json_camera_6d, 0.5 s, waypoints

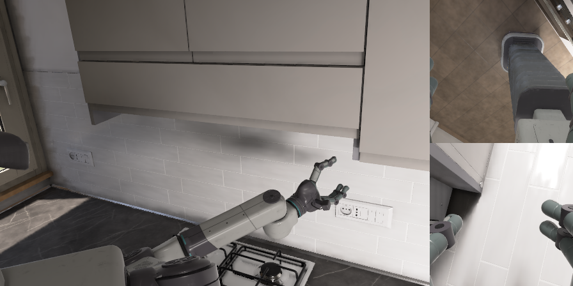R 353 94 1104, 80 -50 33, 39 86 33, 78, tips 0 -48 146, 12 47 147, -12 47 147. L -648 114 793, 8 93 36, 96 -16 22, 126, tips 0 75 145, 12 -74 147, -12 -74 147. Camera 1864, -7 -93 -36
{"right": {"position": [0.353, 0.094, 1.104], "rotation": [0.451, 0.135, -0.882, 0.393, 0.857, 0.332], "gripper": 0.078, "thumb": [0.000, -0.048, 0.146], "index": [0.012, 0.047, 0.147], "middle": [-0.012, 0.047, 0.147]}, "left": {"position": [-0.648, 0.114, 0.793], "rotation": [-0.264, -0.329, 0.907, 0.962, -0.163, 0.221], "gripper": 0.126, "thumb": [0.000, 0.075, 0.145], "index": [0.012, -0.074, 0.147], "middle": [-0.012, -0.074, 0.147]}}

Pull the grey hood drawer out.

{"right": {"position": [0.180, 0.067, 1.080], "rotation": [0.711, 0.023, -0.703, 0.605, 0.490, 0.627], "gripper": 0.079, "thumb": [0.000, -0.049, 0.145], "index": [0.012, 0.048, 0.146], "middle": [-0.012, 0.048, 0.146]}, "left": {"position": [-0.648, 0.114, 0.792], "rotation": [-0.264, -0.330, 0.906, 0.962, -0.163, 0.221], "gripper": 0.126, "thumb": [0.000, 0.075, 0.145], "index": [0.012, -0.074, 0.147], "middle": [-0.012, -0.074, 0.147]}}
